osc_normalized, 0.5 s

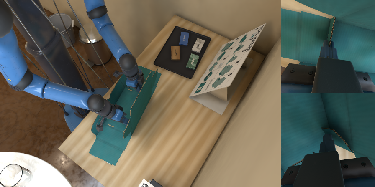R 390 -137 847, 53 15 -83, 85 -7 53, 0. L 361 53 856, 21 1 -98, 6 -100 0, 2. Base. Camera 667 -453 1912, -24 41 -88, 90 44 -4

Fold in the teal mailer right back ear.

[0.059, 0.034, -0.001, -0.043, -0.015, -0.001, 1.00, 0.000, 0.000, 0.000, 0.000, 0.000, 0.000, 1.00, 0.000, 0.000, 0.000]
